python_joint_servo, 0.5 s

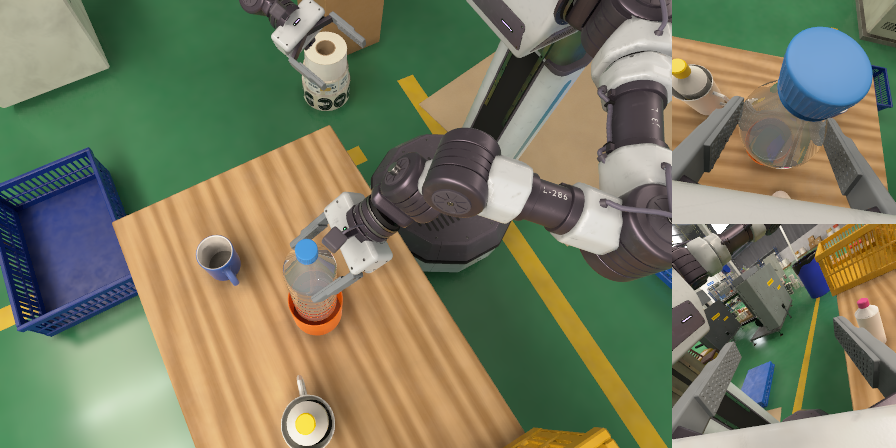R joints 46 49 -45 102 -59 51 -122, 412 -78 305, -31 95 -7, 91 27 -30, 104. L joints 92 53 -81 105 -66 -28 -52, 660 277 319, 70 -7 -71, -10 -100 0, 84. Torso joints 712. Camera 719 476 996, -18 -34 -92, -88 47 0
right.servo_j([0.803, 0.856, -0.788, 1.772, -1.023, 0.893, -2.135])
right.gripper.move(0.104)
left.servo_j([1.597, 0.929, -1.406, 1.829, -1.154, -0.484, -0.908])
left.gripper.move(0.084)
torso.move(0.712)

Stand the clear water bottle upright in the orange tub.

right.servo_j([0.801, 0.857, -0.788, 1.774, -1.022, 0.894, -2.135])
left.servo_j([1.409, 0.948, -1.445, 1.816, -0.924, -0.592, -1.046])
left.gripper.move(0.068)
